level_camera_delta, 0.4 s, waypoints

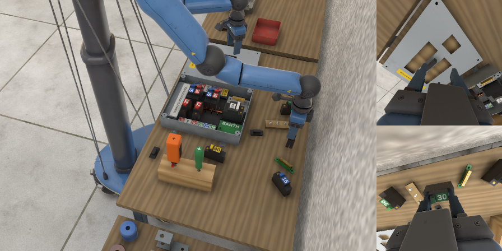R 379 1002 794, 0 100 0, -34 0 -94, 43. L 199 979 1244, 0 100 0, 33 0 -95, 60. Base. Camera 1102, 0 78 63, 100 0 0

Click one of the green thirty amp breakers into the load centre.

R485435507500442501490 L500500500 B500500500
